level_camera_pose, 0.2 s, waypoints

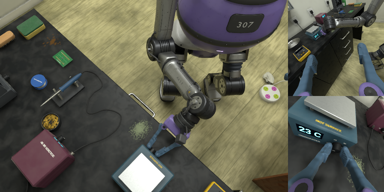R 47 786 154, -66 56 -51, -70 -20 68, 21. L 450 626 285, -92 38 -1, 0 3 100, 100. Camera 820, 1 92 40, 100 -1 0
R512696289434556449430480568021 L612656321408538499500503600100

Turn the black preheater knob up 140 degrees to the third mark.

R512696289441557443429496570012
